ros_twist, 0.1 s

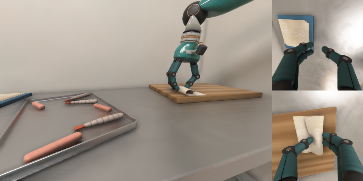R 500 -304 890, 1 11 -99, 18 98 11, 24, tips 0 -21 145, 12 20 146, -12 20 146. L 495 322 938, 24 0 -97, -97 1 -24, 21, tips 0 20 145, 12 -18 147, -12 -18 147. Base. Head -18 12. Camera 183 -29 956, 93 -30 -21, -31 -95 0

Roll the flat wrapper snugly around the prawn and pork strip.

right_twist: {linear: {x: 0.008, y: -0.002, z: -0.001}, angular: {x: 0.26, y: -0.03, z: -0.01}}
right_gripper: {position: 0.023}
right_thumb: {thumb_x: 0.000, thumb_y: 0.000, thumb_z: 0.000}
right_index: {index_x: 0.000, index_y: 0.000, index_z: 0.000}
right_middle: {middle_x: 0.000, middle_y: 0.000, middle_z: 0.000}
left_twist: {linear: {x: 0.000, y: 0.000, z: 0.000}, angular: {x: 0.00, y: 0.00, z: 0.00}}
left_gripper: {position: 0.021}
left_thumb: {thumb_x: 0.000, thumb_y: 0.000, thumb_z: 0.000}
left_index: {index_x: 0.000, index_y: 0.000, index_z: 0.000}
left_middle: {middle_x: 0.000, middle_y: 0.000, middle_z: 0.000}
cmd_vel: {linear: {x: 0.000, y: 0.000}, angular: {z: 0.00}}
head: {pan: 0.00, tilt: 0.00}
